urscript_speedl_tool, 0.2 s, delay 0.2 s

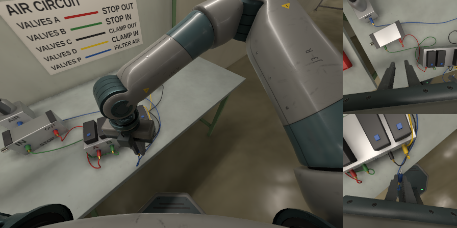R -111 439 188, 0 100 -1, 99 0 -13, 13. L -472 262 221, 0 100 0, 87 0 49, 30. Base. Camera 1320, 0 77 63, 100 0 0

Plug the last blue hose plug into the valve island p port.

speedl(in_tool([0.001, -0.101, 0.036, 0.01, 0.00, -0.75]), a=5) # right
rq_move(255) # right
speedl(in_tool([0.000, 0.000, 0.000, 0.00, 0.00, 0.00]), a=5) # left
rq_move(196) # left
set_base([0.000, 0.000, 0.00])
